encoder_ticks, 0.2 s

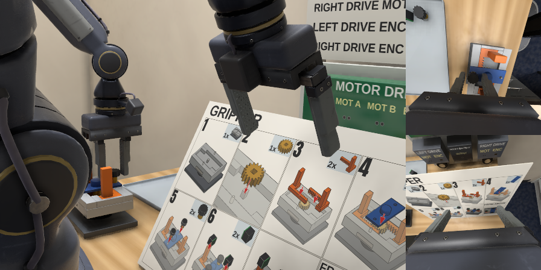R joints -4 -14 3 130 -30 44 22, 352 -240 272, 42 0 -91, -1 -100 0, 110. L joints 10 25 8 121 -37 40 -65, 376 235 101, -1 -1 -100, -100 4 1, 39. Torso joints 532. Base. Camera -29 -571 379, 61 76 -22, 79 -62 1
2000,1885,2087,3526,1706,2554,2294,110,2160,2329,2134,3423,1630,2505,1304,39,532,0,0,2048

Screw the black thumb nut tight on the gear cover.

2000,1885,2087,3526,1706,2554,2293,110,2129,2326,2095,3423,1654,2495,1466,39,532,0,0,2048
